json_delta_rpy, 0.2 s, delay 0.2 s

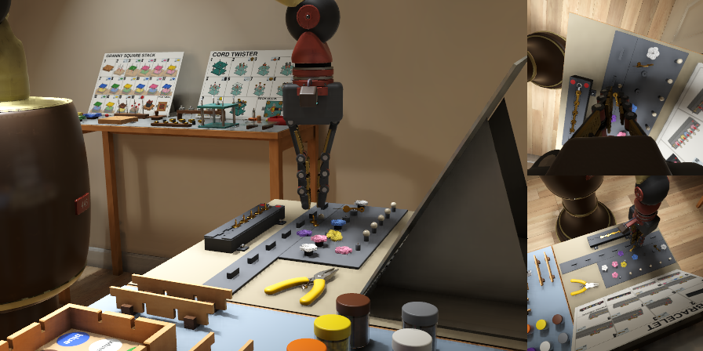R 624 -90 48, 0 0 -100, 100 -3 0, 10. Camera 636 -1063 287, -9 97 -21, 100 9 -2

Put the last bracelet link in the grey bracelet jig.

{"arm": {"position": {"x": -0.4, "y": -0.5, "z": -9.0}}}
